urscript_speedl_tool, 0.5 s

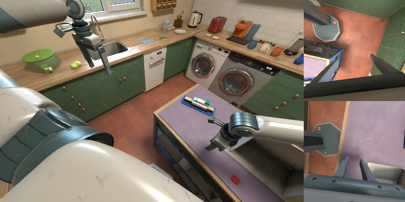R 325 592 165, 0 100 0, 74 0 67, 44. L -289 324 497, 0 100 0, -86 0 51, 128. Base. Camera 1528, 0 78 63, 100 0 0

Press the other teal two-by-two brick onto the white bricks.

speedl(in_tool([-0.215, -0.011, 0.009, 0.00, 0.00, 0.00]), a=5) # right
rq_move(168) # right
speedl(in_tool([0.000, -0.001, 0.000, 0.00, 0.00, 0.00]), a=5) # left
rq_move(0) # left
set_base([0.000, 0.000, 0.000])
